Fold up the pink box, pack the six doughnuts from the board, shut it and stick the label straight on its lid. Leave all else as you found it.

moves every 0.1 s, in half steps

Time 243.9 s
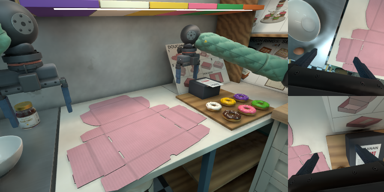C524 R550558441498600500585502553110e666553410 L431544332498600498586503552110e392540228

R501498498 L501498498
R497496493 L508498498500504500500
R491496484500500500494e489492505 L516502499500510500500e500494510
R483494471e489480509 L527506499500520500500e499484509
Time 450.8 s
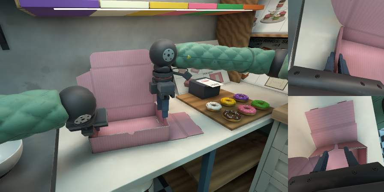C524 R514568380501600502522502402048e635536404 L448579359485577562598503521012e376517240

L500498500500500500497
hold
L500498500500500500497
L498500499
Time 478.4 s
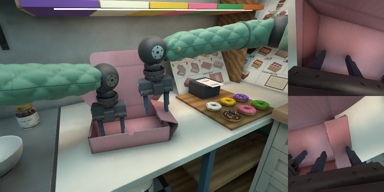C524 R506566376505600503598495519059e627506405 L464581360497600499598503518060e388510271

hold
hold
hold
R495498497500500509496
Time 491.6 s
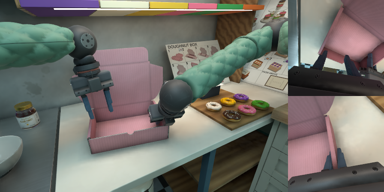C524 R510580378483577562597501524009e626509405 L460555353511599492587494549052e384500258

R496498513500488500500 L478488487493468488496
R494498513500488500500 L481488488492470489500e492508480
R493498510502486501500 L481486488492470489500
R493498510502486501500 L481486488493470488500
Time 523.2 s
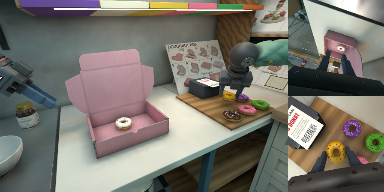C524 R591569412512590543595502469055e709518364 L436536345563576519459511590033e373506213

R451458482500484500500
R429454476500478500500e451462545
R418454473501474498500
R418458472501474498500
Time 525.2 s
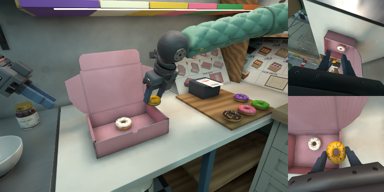C524 R502557383471590533576501564055e639493400 L436536345563576519459511591033e373506213

R411496472499472502500
R411496472501470503500
R412496470502470501500e414500511
R414498471500472500500
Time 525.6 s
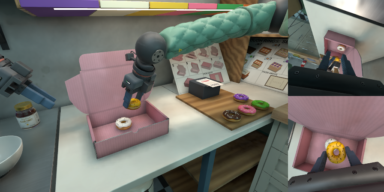C524 R483557377464590527561501579055e622492403 L436536345563576519459511591033e373506213

R415496469499472502500
R417500470499470502500e420510503
R419504473501472503500
R423516475501474503500
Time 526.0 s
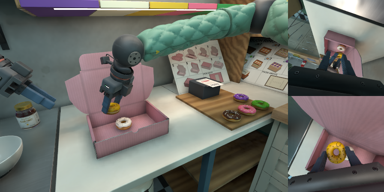C524 R465558371459589518544501590055e606492403 L436536345563576519459511591033e373506213

R449542481500484500500
R476570490500492500500
R495578497e474548507
R501570498
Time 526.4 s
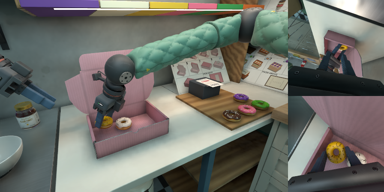C524 R459573370458589516538501592055e597500404 L436536345563576519459511591033e373506213

R503552499
R503538499
R503518499
R503506499
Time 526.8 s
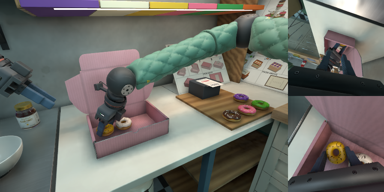C524 R459580369458589516538501592055e596504405 L436536345563576519459511591033e373506213

hold
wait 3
R504498500
R506498501
hold
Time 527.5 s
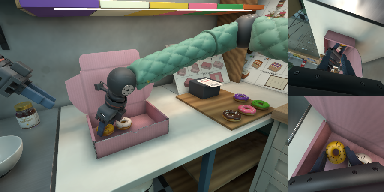C524 R460580370458589516538501592055e596505405 L436536345563576519459511591033e373506213

hold
hold
R502498501500500500518
hold
hold
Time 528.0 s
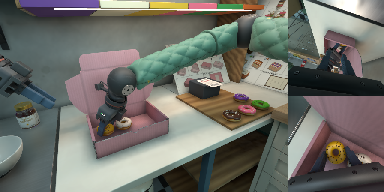C524 R460580370458589516538501592057e597505405 L436536345563576519459511591033e373506213

hold
hold
hold
R503486499
R503468499
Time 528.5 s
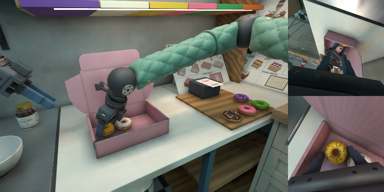C524 R460580370458589516538501592073e597504405 L436536345563576519459511591033e373506213

R504442500
R508418497e507462495
R526416502500506500500
R555436511500514500500
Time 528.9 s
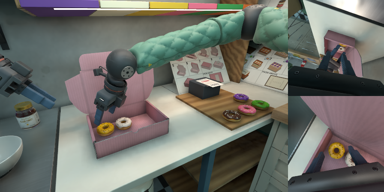C524 R462565370458589517540501592073e601496404 L436536345563576519459511591033e373505213

R559466516500514500500
R535484511
R510496503500502500500
hold
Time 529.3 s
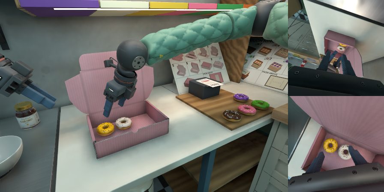C524 R469561372459589519545502589073e608494404 L436536345563576519459511591033e373506213

hold
hold
hold
R505496498
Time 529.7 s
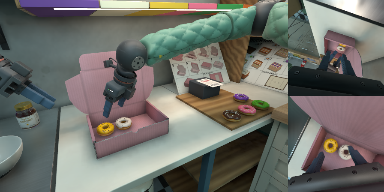C524 R469561372459589519546501589073e608494404 L436536345563576519459511591033e373506213

hold
R503496499
hold
hold
R541498511500512500505
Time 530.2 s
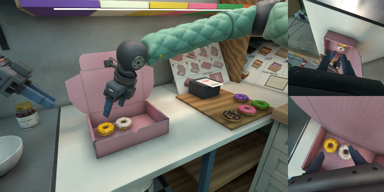C524 R470561372460589520546501589073e608494404 L436536345563576519459511591033e373506213

R581498527500522500504e565502499
R604498534500526500500
R605496532500526500500
R602494533500528500500e584508493
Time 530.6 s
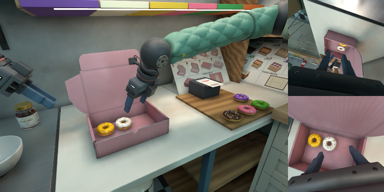C524 R490561379464589527562502578077e626495403 L436536345563576519459511591033e373506213

R599496534500528500503
R598498533500526500500
R597498535500526500504e582512483
R597494535500526500500
